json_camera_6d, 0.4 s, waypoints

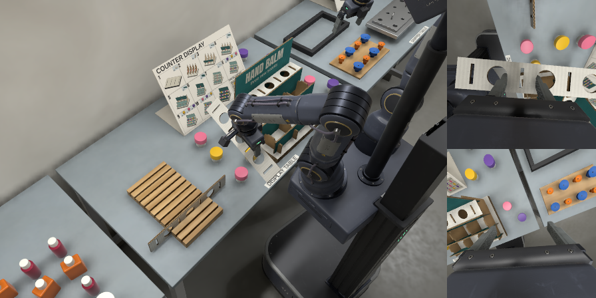R 489 -487 1491, -10 48 87, 87 -38 31, 110. L 91 -9 1242, 16 46 88, -56 -69 46, 58. Base. Camera 1183, 0 -63 -78
{"right": {"position": [0.489, -0.487, 1.491], "rotation": [-0.478, -0.791, 0.382, 0.873, -0.379, 0.307], "gripper": 0.110}, "left": {"position": [0.091, -0.009, 1.242], "rotation": [-0.812, 0.566, -0.145, -0.561, -0.687, 0.461], "gripper": 0.058}, "base": [0.000, 0.000, 0.000]}

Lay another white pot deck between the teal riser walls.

{"right": {"position": [0.489, -0.487, 1.491], "rotation": [-0.478, -0.791, 0.382, 0.873, -0.379, 0.307], "gripper": 0.110}, "left": {"position": [0.123, -0.031, 1.263], "rotation": [-0.983, 0.161, -0.086, -0.181, -0.806, 0.563], "gripper": 0.048}, "base": [0.000, 0.000, 0.000]}
